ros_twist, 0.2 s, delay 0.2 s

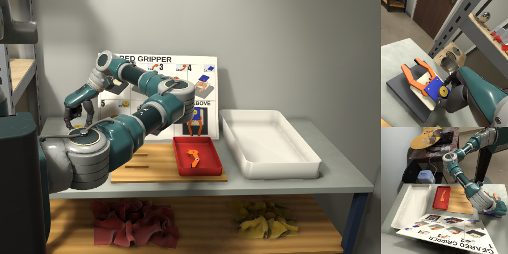R 562 -279 83, 1 -1 -100, 19 98 0, 18, tips 16 24 124, 17 69 125, 7 45 62, -10 43 56, -22 42 51. Base. Camera -683 12 656, 80 -44 -41, -46 -89 7

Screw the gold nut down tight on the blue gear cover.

twist: {linear: {x: 0.002, y: -0.002, z: 0.002}, angular: {x: 0.01, y: -0.02, z: 2.07}}
gripper: {position: 0.018}
thumb: {thumb_x: -0.005, thumb_y: -0.003, thumb_z: 0.000}
index: {index_x: 0.000, index_y: 0.000, index_z: 0.000}
middle: {middle_x: 0.000, middle_y: 0.003, middle_z: 0.015}
ring: {ring_x: 0.000, ring_y: -0.002, ring_z: 0.012}
little: {little_x: 0.001, little_y: -0.008, little_z: 0.025}
cmd_vel: {linear: {x: 0.000, y: 0.000}, angular: {z: 0.00}}
